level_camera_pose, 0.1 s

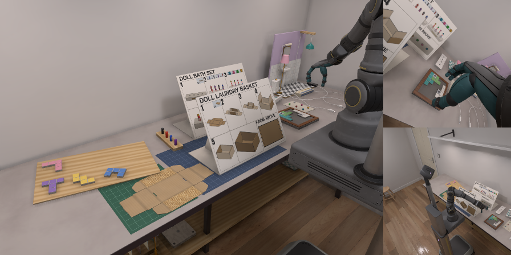R 559 385 1185, 0 100 0, -51 0 86, 60, tips 12 3 104, 18 75 105, 3 75 105. Base. Camera 636, 1 46 89, 100 -1 0
R640596546500600500449500586060t500500500i500500500m500500500 B500500500

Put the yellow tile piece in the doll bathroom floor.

B500502500
